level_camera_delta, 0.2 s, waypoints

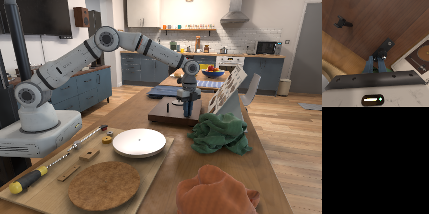R 136 339 884, 0 100 0, 86 0 51, 13. Base. Camera 401, 1 33 94, 100 -2 0

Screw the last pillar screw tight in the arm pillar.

R500500500499501500494 B500500500
